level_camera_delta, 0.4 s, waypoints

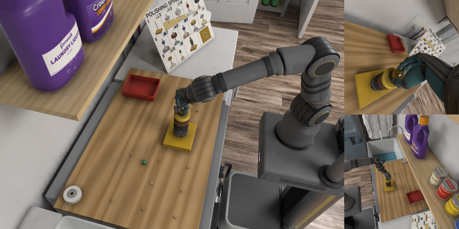R 54 717 634, 0 100 -1, -36 1 93, 25, tips 13 20 104, 19 57 105, 5 58 105. Base. Camera 902, 2 76 64, 100 -3 0

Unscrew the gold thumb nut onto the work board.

R502500500500394500485t501516496i499494498m500493498
